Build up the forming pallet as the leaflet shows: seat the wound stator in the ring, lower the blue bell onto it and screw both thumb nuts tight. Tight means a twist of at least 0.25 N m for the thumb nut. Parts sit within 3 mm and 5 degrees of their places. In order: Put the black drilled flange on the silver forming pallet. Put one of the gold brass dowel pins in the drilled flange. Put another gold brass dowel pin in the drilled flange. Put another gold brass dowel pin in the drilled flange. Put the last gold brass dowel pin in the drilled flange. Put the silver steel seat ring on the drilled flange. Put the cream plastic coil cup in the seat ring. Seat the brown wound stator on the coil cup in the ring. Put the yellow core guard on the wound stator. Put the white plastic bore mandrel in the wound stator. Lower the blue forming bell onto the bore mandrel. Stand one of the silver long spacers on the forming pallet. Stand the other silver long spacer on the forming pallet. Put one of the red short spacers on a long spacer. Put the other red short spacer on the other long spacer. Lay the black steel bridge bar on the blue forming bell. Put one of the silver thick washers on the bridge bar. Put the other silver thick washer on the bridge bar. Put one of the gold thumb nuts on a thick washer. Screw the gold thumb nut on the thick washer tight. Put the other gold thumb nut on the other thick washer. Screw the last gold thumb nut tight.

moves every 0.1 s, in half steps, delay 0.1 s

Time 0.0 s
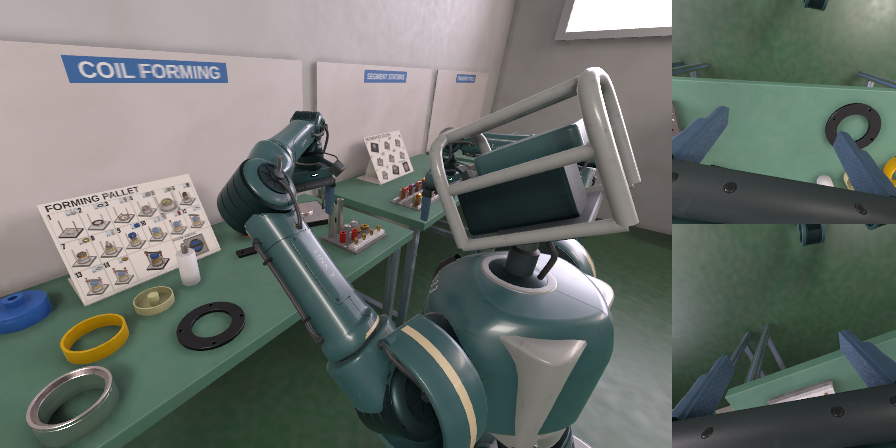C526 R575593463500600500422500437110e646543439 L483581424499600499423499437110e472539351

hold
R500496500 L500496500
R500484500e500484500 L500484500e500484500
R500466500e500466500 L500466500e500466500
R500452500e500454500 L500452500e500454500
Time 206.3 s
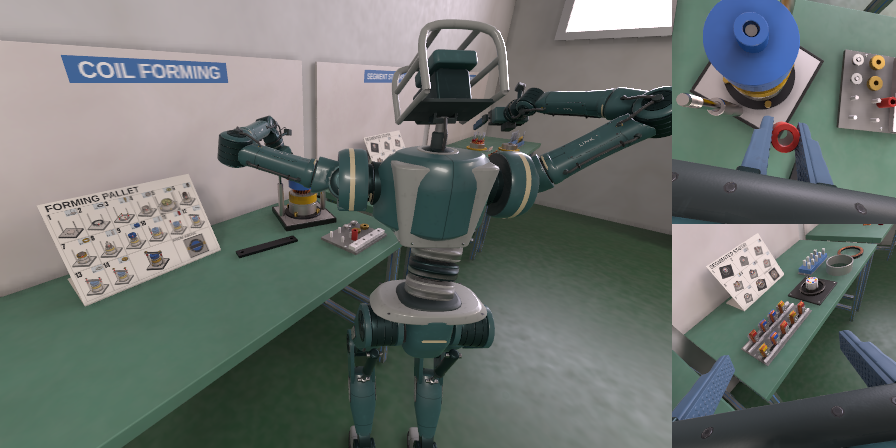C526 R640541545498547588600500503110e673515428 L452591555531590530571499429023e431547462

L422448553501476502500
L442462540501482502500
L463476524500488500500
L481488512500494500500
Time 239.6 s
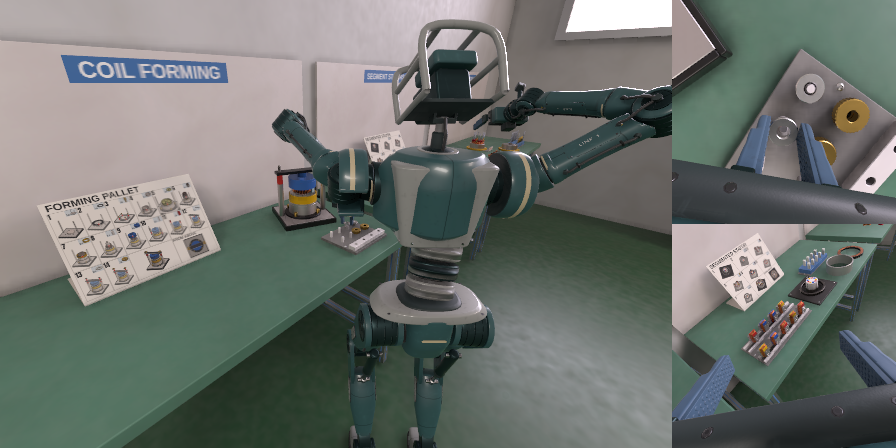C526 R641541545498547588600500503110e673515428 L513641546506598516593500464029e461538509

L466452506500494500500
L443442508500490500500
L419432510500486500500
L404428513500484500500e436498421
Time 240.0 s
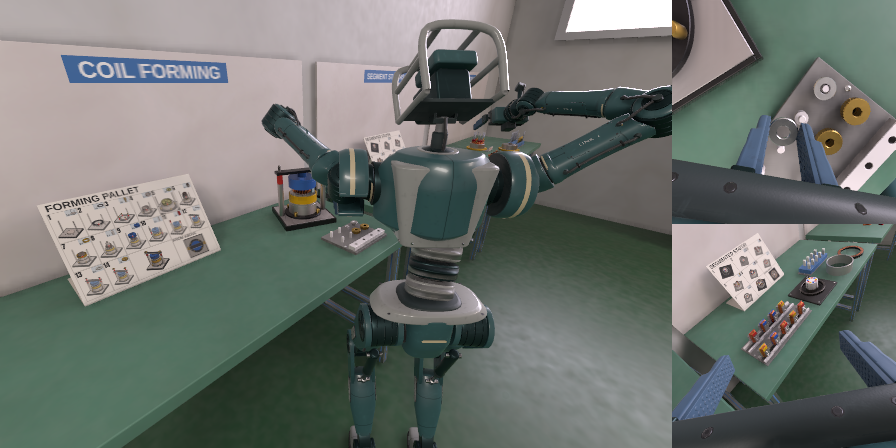C526 R641541545498547588600500503110e673515428 L504630547505598517595500470029e455534501

L397428514500484500500e440508420
L394430514498482501500e451510427
L394430514498482501500
L395430515498482501500
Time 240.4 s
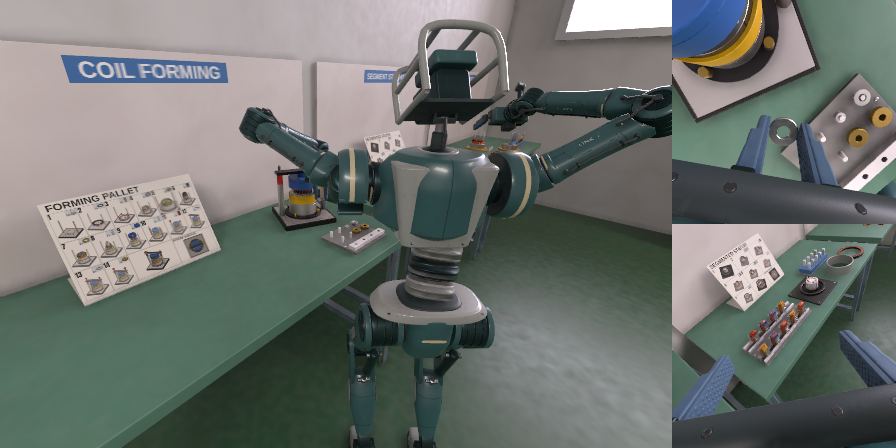C526 R640541545498547588600500503110e673515428 L483615550504598517598500482029e442534484

L394430516498482501500
L393430519498482501500
L394430524501482502500
L400430527501482502500
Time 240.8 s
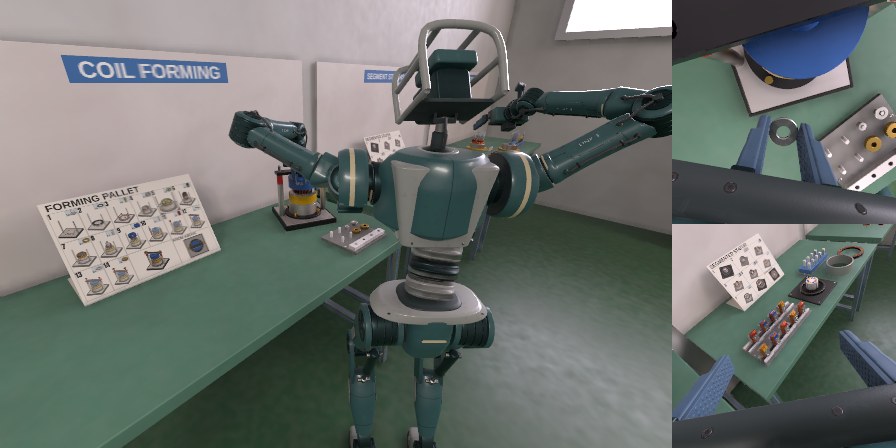C526 R640541545498547588600500503110e673515428 L461600554502599517600499494029e437536474

L412434533498482501500
L428440538498484501500
L453456534500488503500e516488528
L472472526
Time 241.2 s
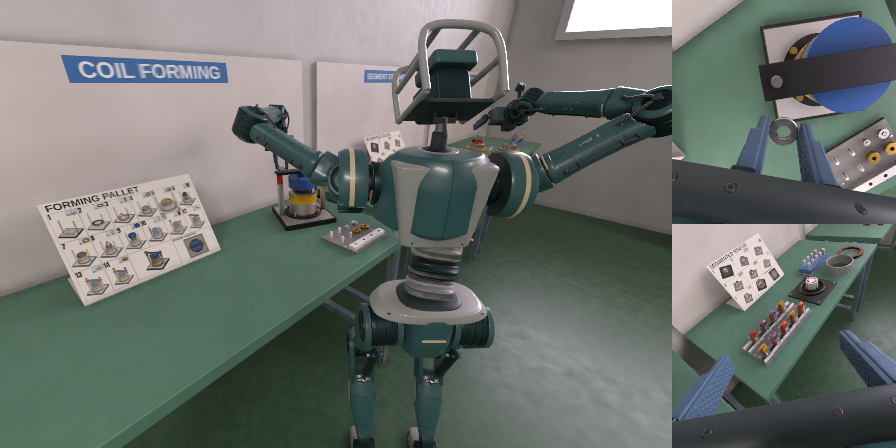C526 R641541545498547588600500503110e673515428 L443587561500599517600499506029e439533476

L488486514501496502500
hold
hold
hold
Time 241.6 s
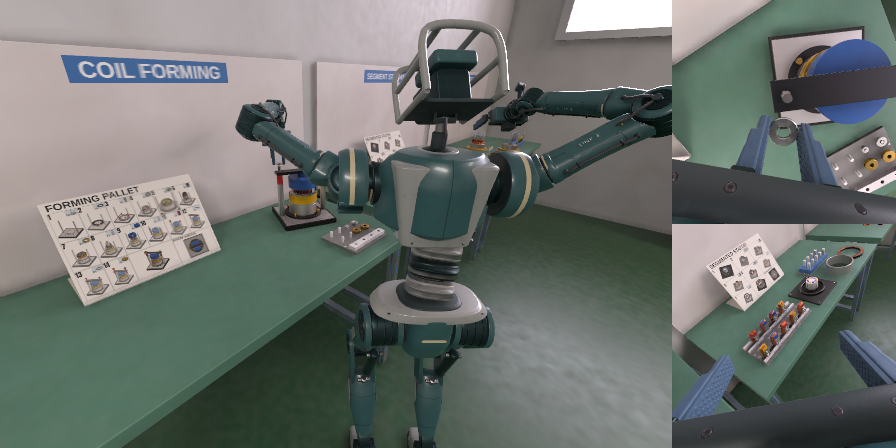C526 R641541545498547588600500503110e673515428 L441584563498598517600500509029e441532479

hold
hold
L498502517
L494506532
L494510538
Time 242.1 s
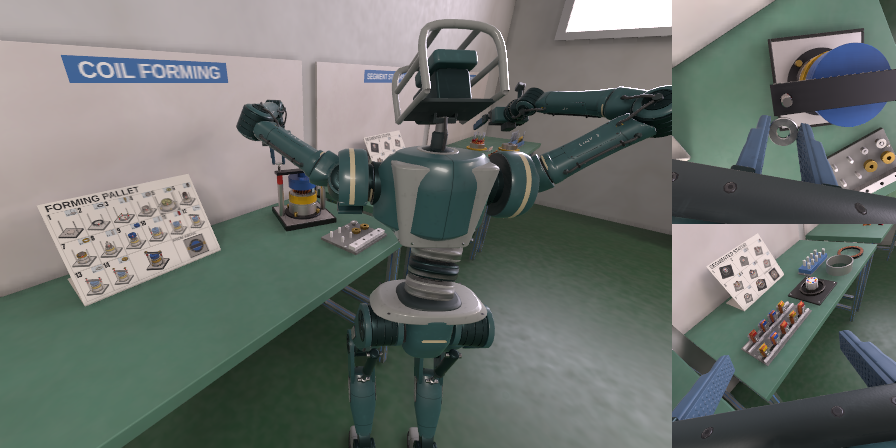C526 R640541545498547588600500503110e673515428 L441585566498598517600500509029e442532480

L496514534
L497514520501500502500
L499514508
L498512501
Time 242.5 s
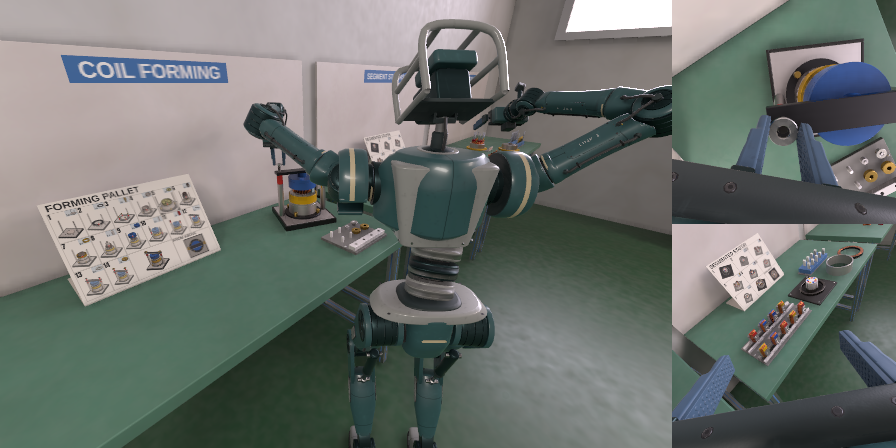C526 R641541545498547588600500503110e673515428 L440587571498598517600501509029e445532487

L499512498
L500508500
hold
hold
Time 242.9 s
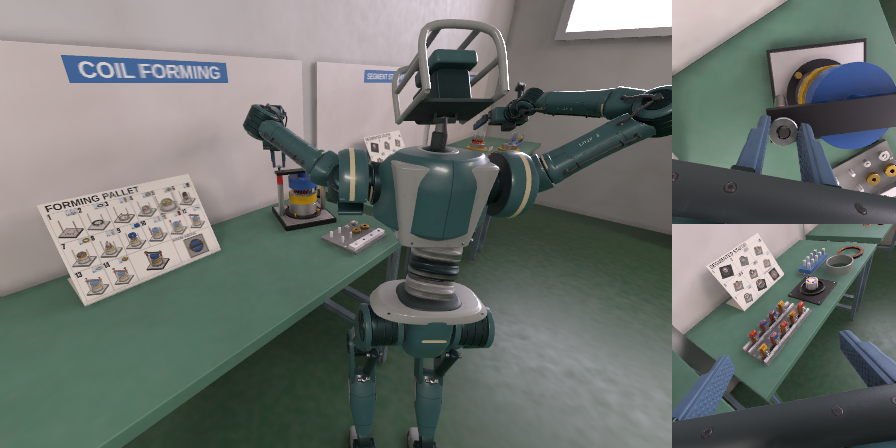C526 R640541545498547588600500503110e673515428 L440589571498598517600501509029e444533487

hold
L500510500
L500520500
L499524498
L499518498
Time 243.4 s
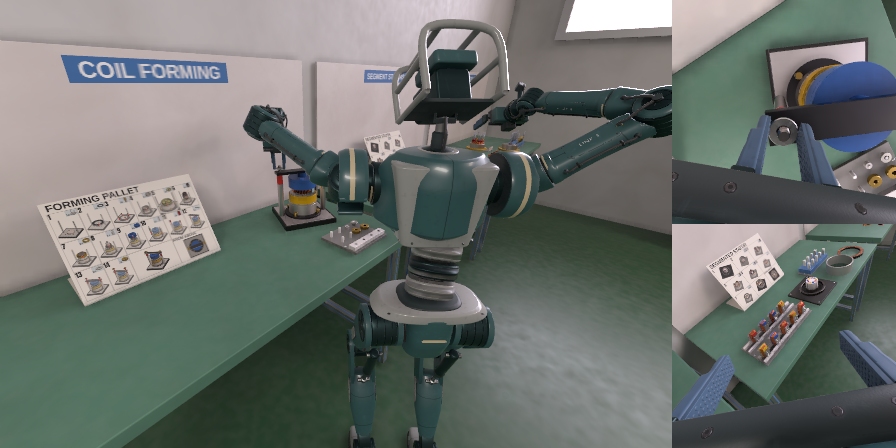C526 R641541545498547588600500503110e673515428 L440592571498598517600501509029e444533487

L500510500
L500504500
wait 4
L500502500
hold
hold
L500504500500500500510
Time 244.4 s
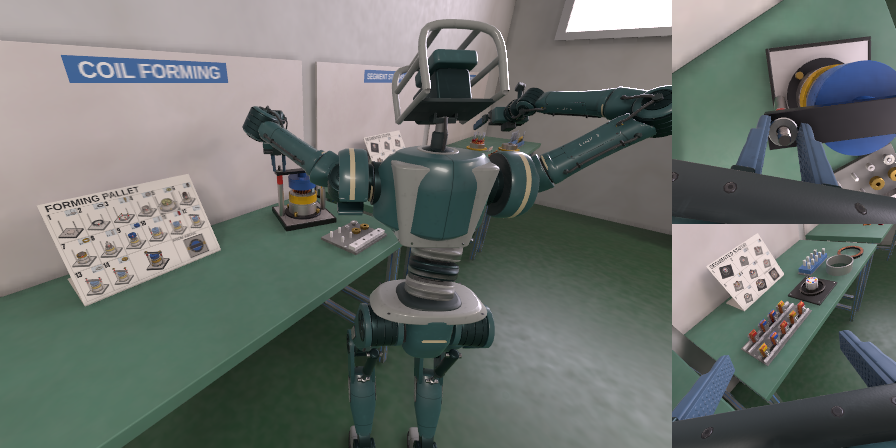C526 R641541545498547588600500503110e673515428 L440594571498598517600501509029e444534487

L500504500500500500507
hold
hold
L499496498
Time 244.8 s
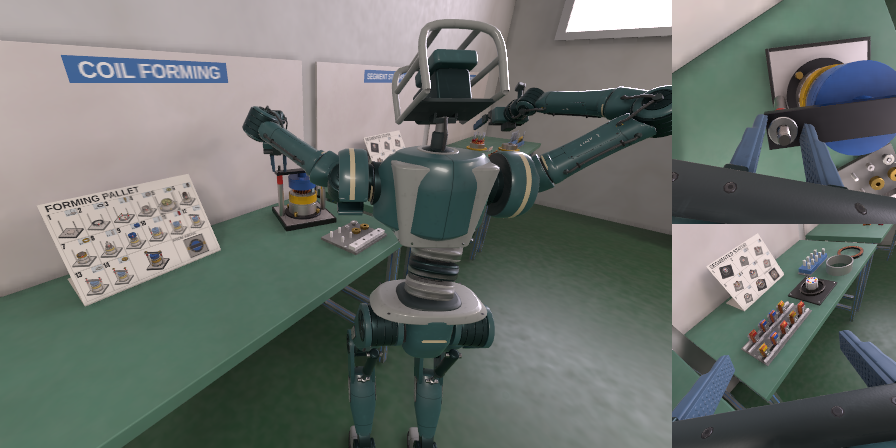C526 R641541545498547588600500503110e673515428 L440594571498598518600501509036e444534487

L499482498
L504470492
L511466481
L517478467500498500506
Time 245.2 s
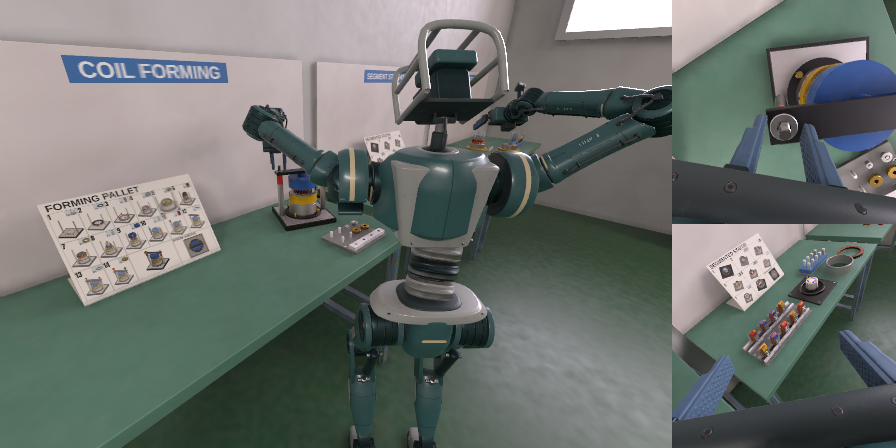C526 R640541545498547588600500503110e673515428 L440591571498598517600501509036e444533486

L518492458
L526506452
L535512447499498498500e476514456
L553518441e476518456
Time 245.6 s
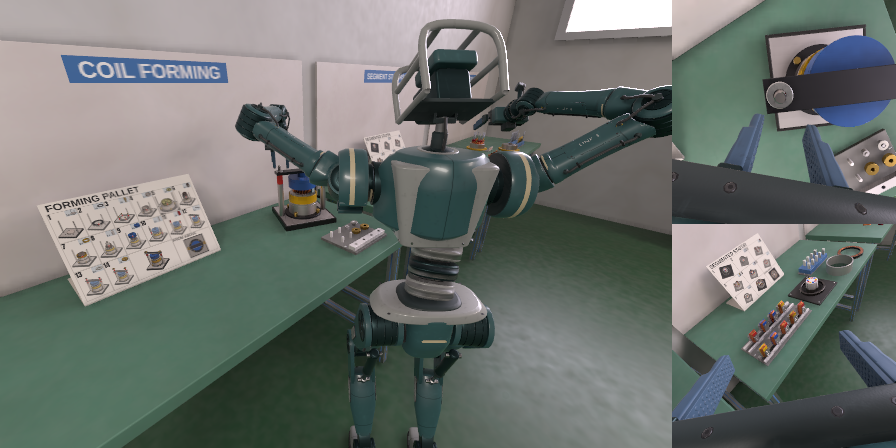C526 R641541545498547588600500503110e673515428 L444588562497598518600501510042e440532477

L574522433498496501500e479516456
L583524434498496501500
L575520447
L562518460499498498500
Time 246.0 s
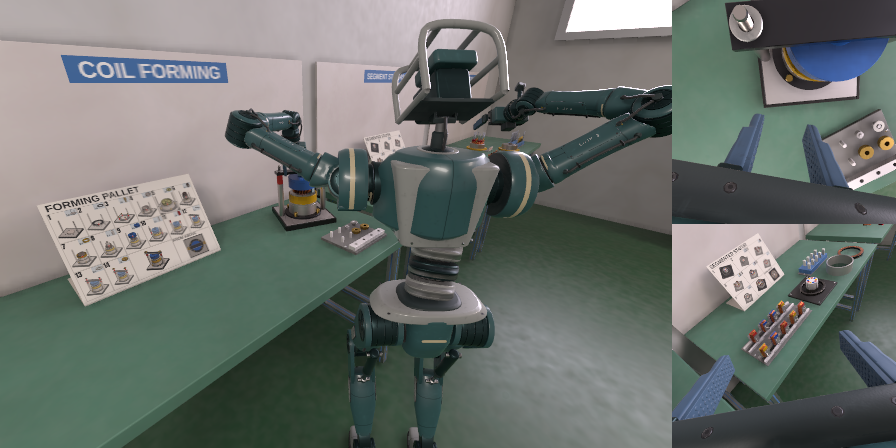C526 R641541545498547588600500503110e673515428 L458593549497598518599501512042e436535468

L553516467499498498500
L559526465499496498500
L573544457
L573564457500498500500
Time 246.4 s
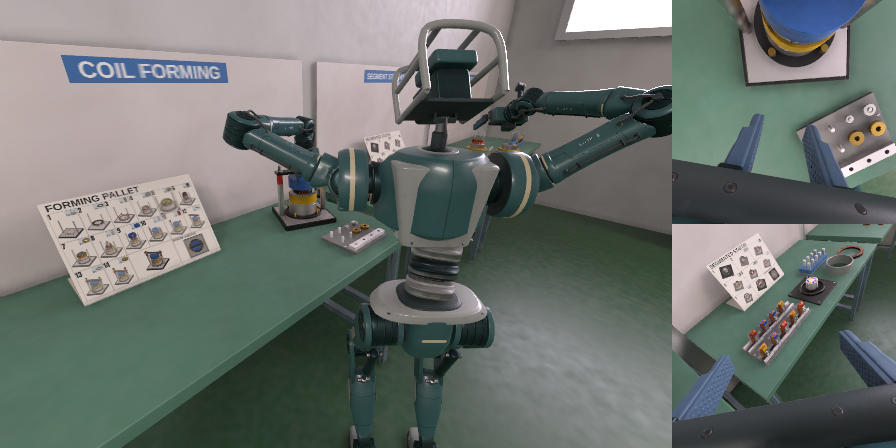C526 R640541545498547588600500503110e673515428 L471597541497598517599501514042e436535466

L559580465500498500500e505504526
L537580479
L518562491
L505536496
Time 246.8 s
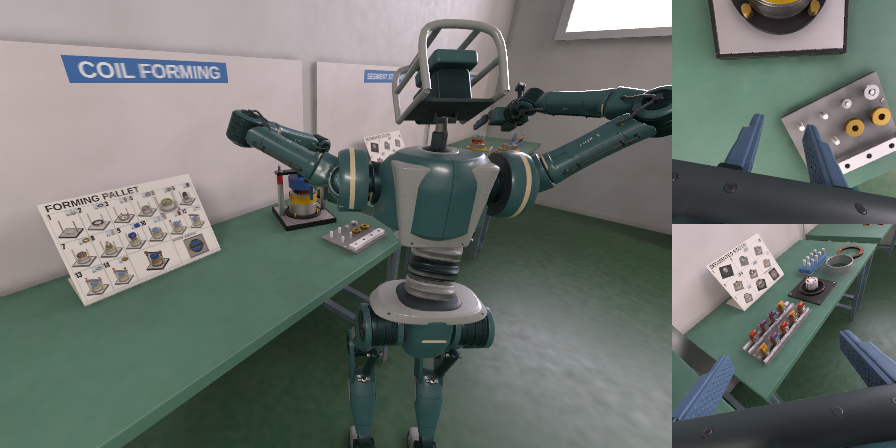C526 R641541545498547588600500503110e673515428 L484612533496598517599501516042e437535471

hold
L500502500
hold
hold
hold
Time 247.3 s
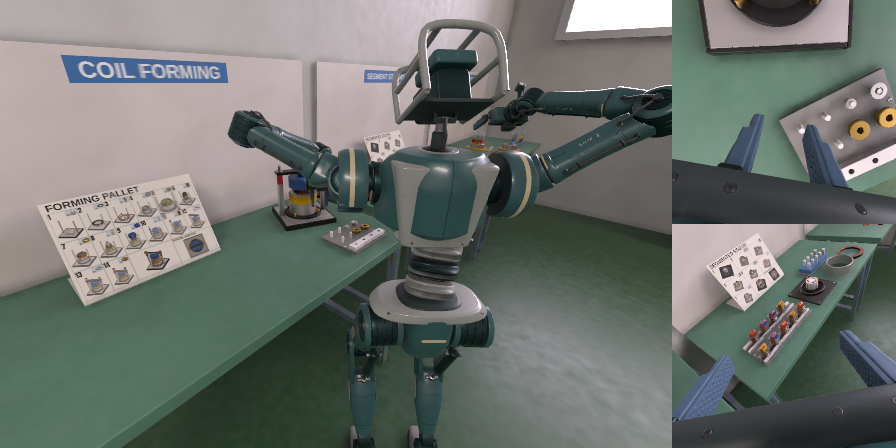C526 R641541545498547588600500503110e673515428 L484617533497598517599501515042e437536473

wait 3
B500500495
B503497482
B507494464
B510490448
B511489440
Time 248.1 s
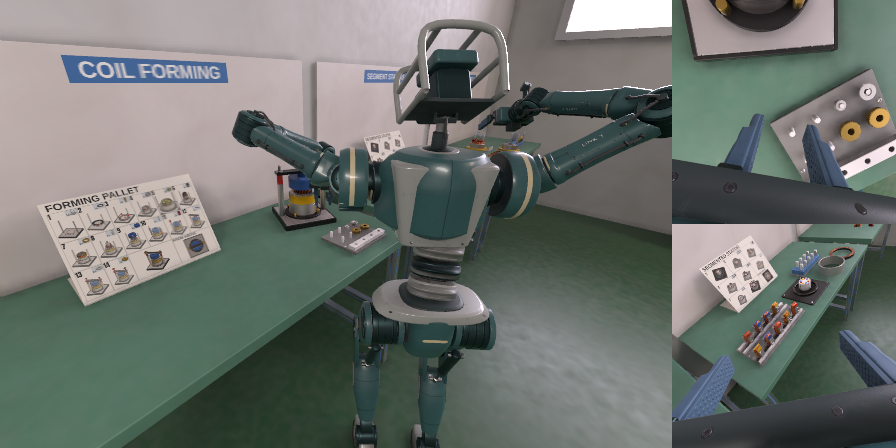C526 R647541542502547588600500497110e673515424 L490617538498598518599500510042e440536481

L500498500 B511489440
B509491448
B506494464
B503497483
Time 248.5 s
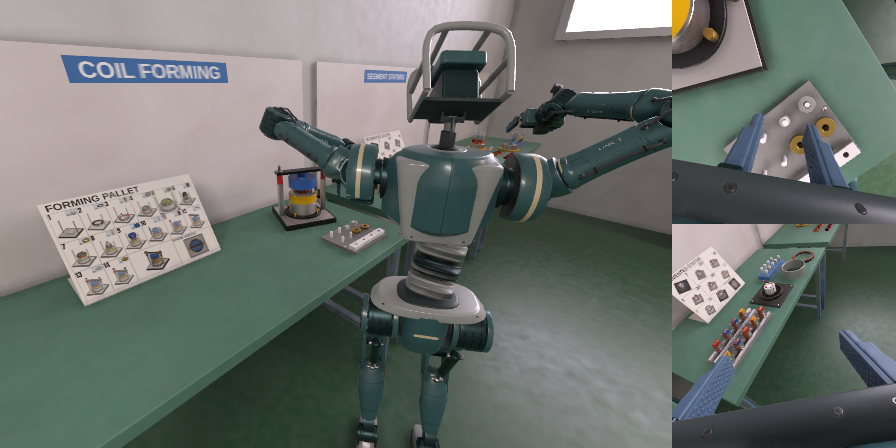C526 R668541531517547587598500481110e673515410 L512616554500598517600501493042e453536505

hold
hold
hold
hold
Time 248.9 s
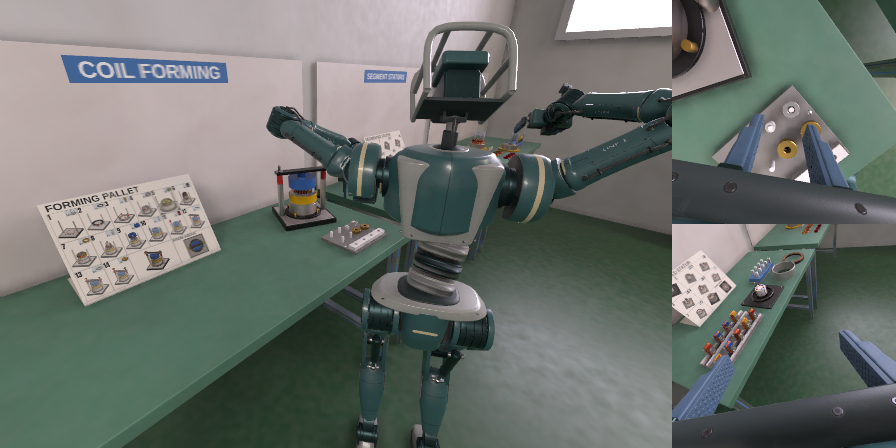C526 R671541529520547586597500478110e673515407 L516616556501598517600501490042e456536509

hold
L506510501500502500500
L512524499500506500500
L517544499500510500500
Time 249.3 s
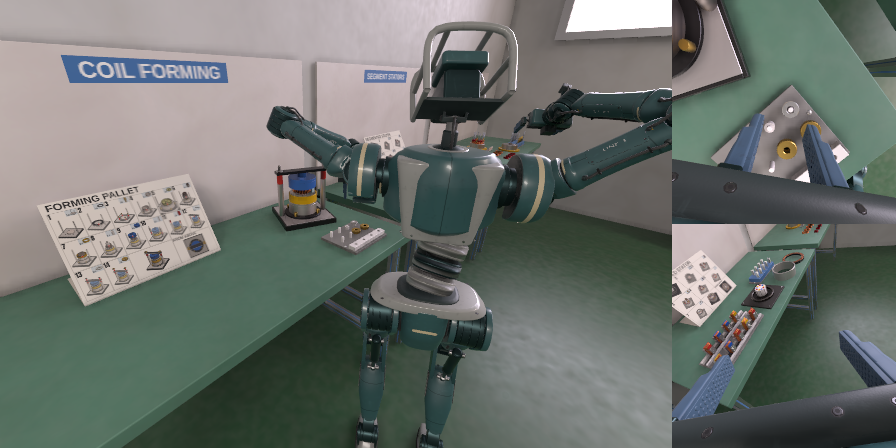C526 R671541529520547586597500478110e673515407 L517618556501598517599501489042e456535510

L518560501500512500500
L516568501500510500500
L510566500
L507552499500502497500
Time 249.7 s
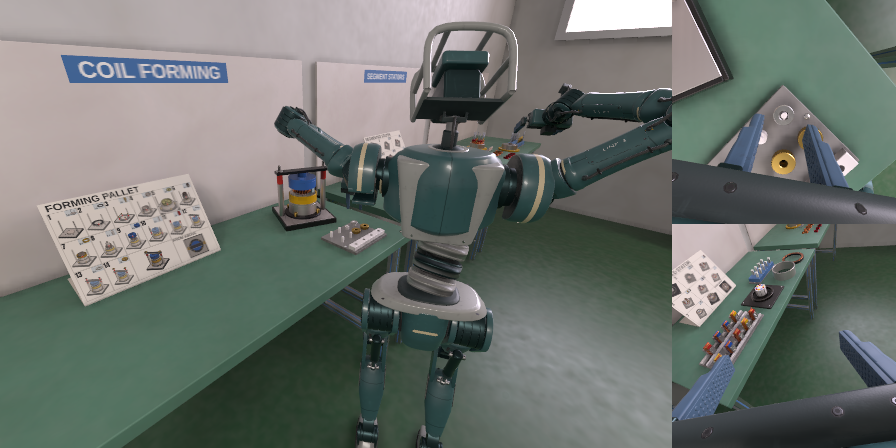C526 R671541529520547586597500478110e673515407 L521630555502599517598501482042e461536517

L503534500500502497500
L500516500
hold
hold
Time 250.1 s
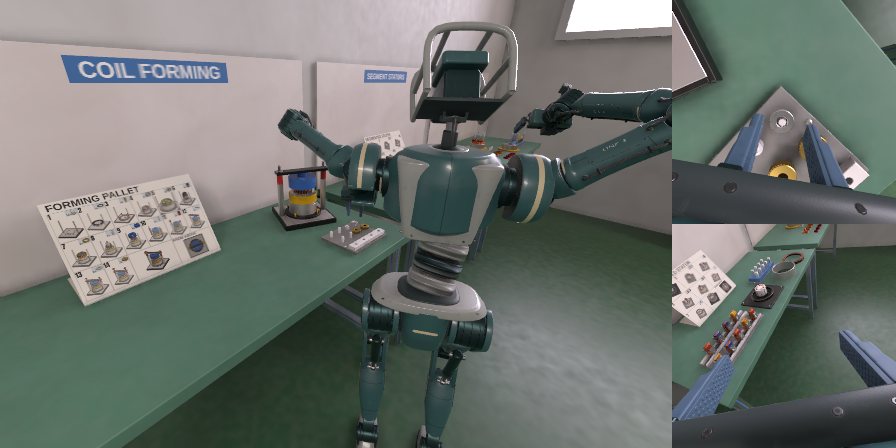C526 R671541529520547586597500478110e673515407 L521637555504598517598500481042e463539521

L500512500
L500524503
L500532503500500503500
L498532501
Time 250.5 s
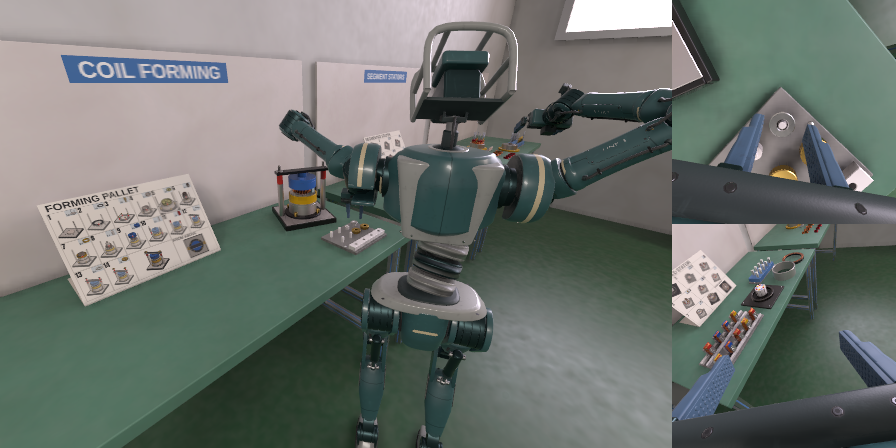C526 R671541529520547586597500478110e673515407 L521640556504598517598500481042e464540522

L500526500
L500518500
L500510500
hold
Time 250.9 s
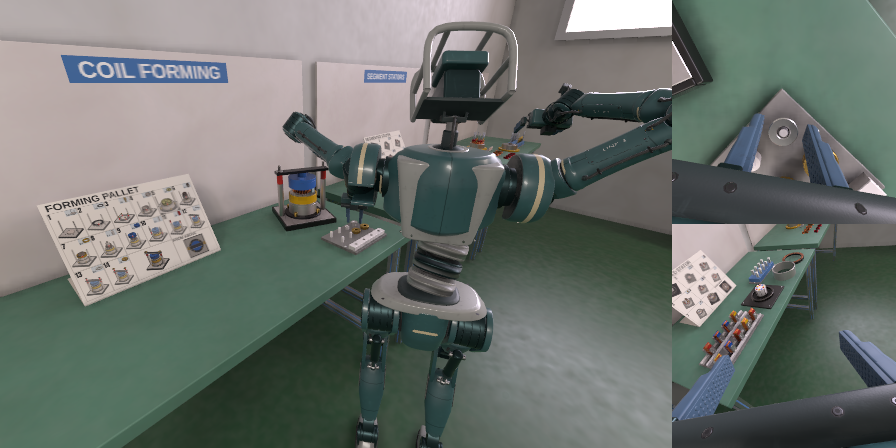C526 R671541529520547586597500478110e673515407 L521645556503599517598501481042e466542526

hold
L500500500500500500460
L500500500500500500460
L500500500500500500464
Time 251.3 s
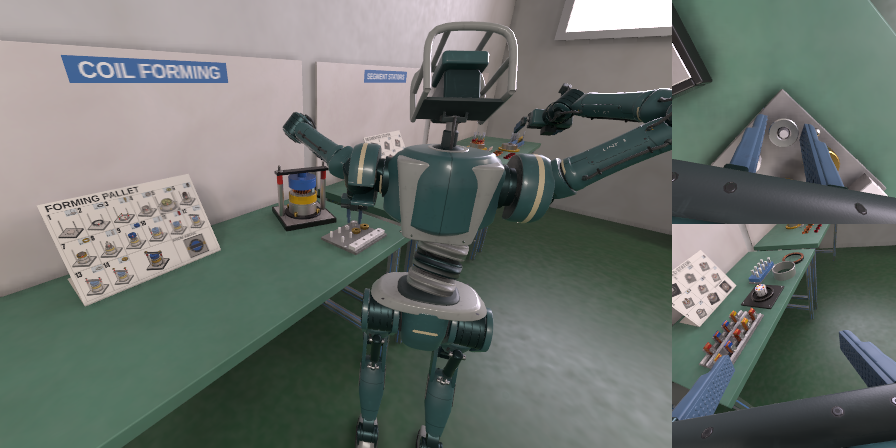C526 R671541529520547586597500478110e673515407 L521645556503599517598501481031e466542526

hold
hold
hold
L500484500
L500466500
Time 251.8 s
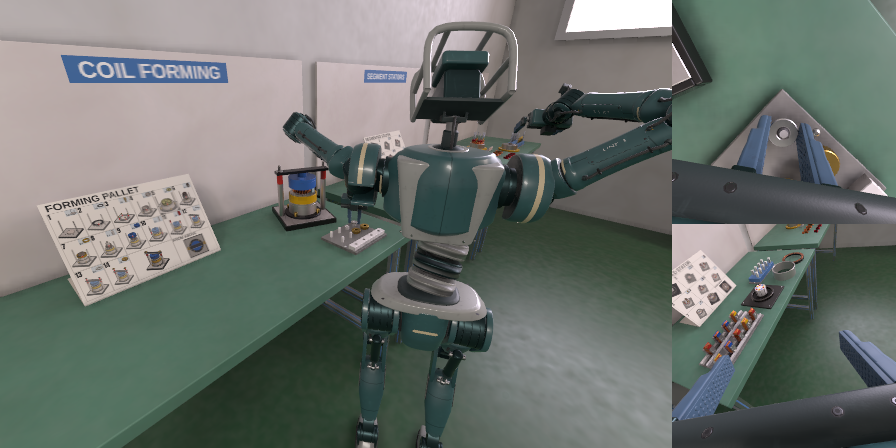C526 R671541529520547586597500478110e673515407 L521645556503599517598501481028e466542526

L500456500
L497452502500498500500
L486434511500496500500
L472414522500494500500
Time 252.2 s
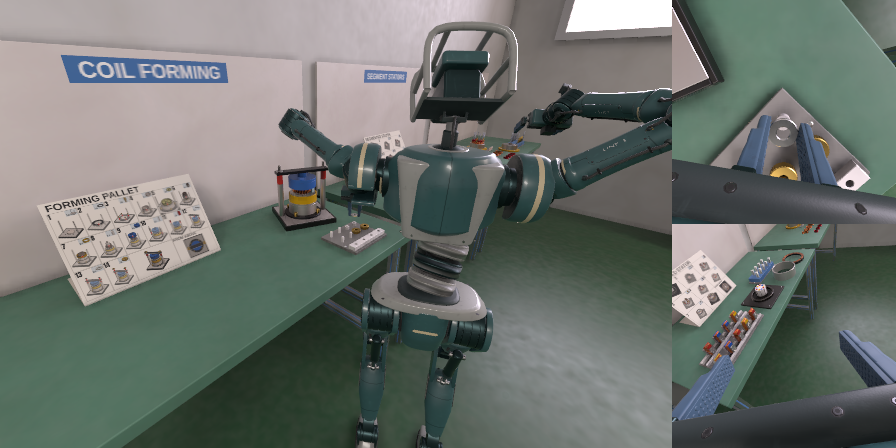C526 R671541529520547586597500478110e673515407 L520635556503598517598500482028e464538521

L455400537500490500500e458494442
L443396547500488500500
L435400553500486500500
L428402558498484501500
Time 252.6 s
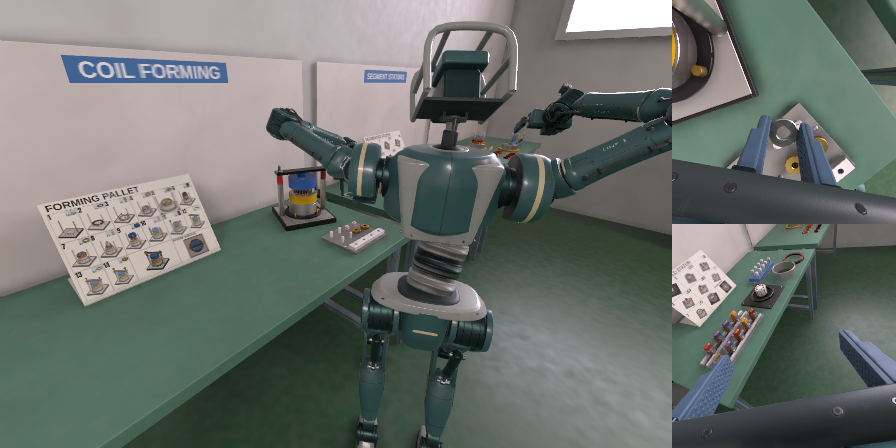C526 R671541529520547586597500478110e673515407 L510614565502598518599500489028e456537510

L425406560498482501500
L426408562500482500500
L431416558501484502500
L438424550501486502500
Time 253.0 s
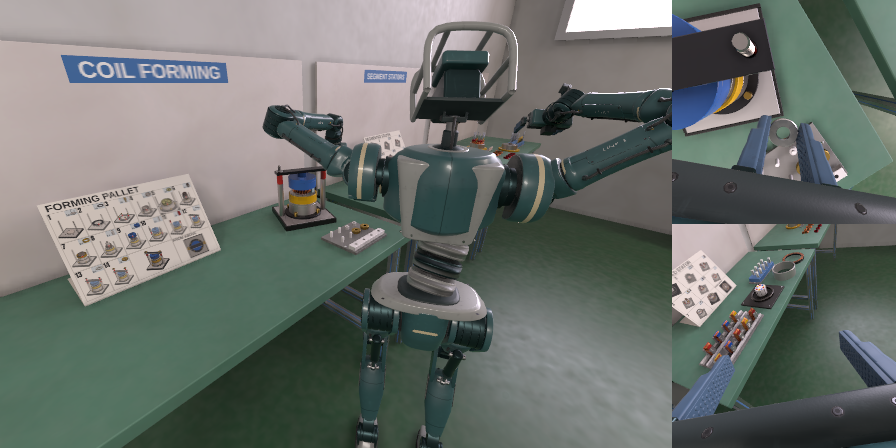C526 R671541529520547586597500478110e673515407 L495594577500598517600499502028e454535505

L455446537500490500500
L471464525500494500500
L484484512
hold
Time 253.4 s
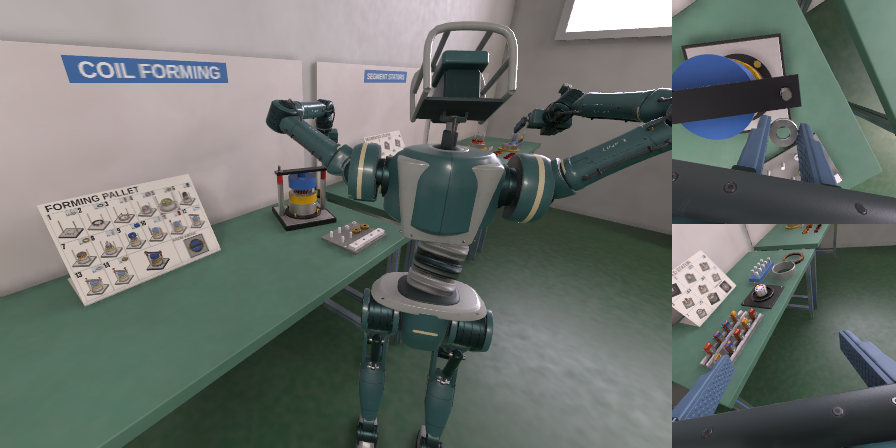C526 R671541529520547586597500478110e673515407 L486584584499598517600500508028e456531506

hold
L500500500
L500500503
L498504517
L497508532
